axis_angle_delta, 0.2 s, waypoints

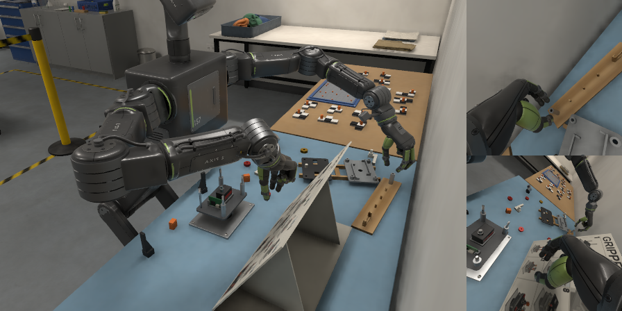R 380 -142 158, 0 0 -100, 7 100 0, 31, tips 15 24 125, 24 70 125, 6 69 125, -10 40 66, -21 39 59. L 631 270 79, 0 1 -100, -95 32 0, 26, tips 14 -26 125, 24 -67 126, 6 -68 126, -10 -41 66, -22 -39 60. Base. Camera 649 -815 673, -42 76 -50, 88 48 -2

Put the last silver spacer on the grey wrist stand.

right position: 0.0 0.0 0.0; gripper: 3.1; thumb: 0.0 0.0 0.0; index: 0.0 0.0 0.0; middle: 0.0 0.0 0.0; ring: 0.0 0.0 0.0; little: 0.0 0.0 0.0
left position: 0.3 0.2 -0.1; rotation: 0.22 -0.97 0.07 0.1; gripper: 2.7; thumb: 0.0 0.0 0.0; index: 0.0 0.0 0.0; middle: 0.0 0.0 0.0; ring: 0.0 0.0 -0.1; little: 0.0 0.0 0.0
base: 0.0 0.0 0.0
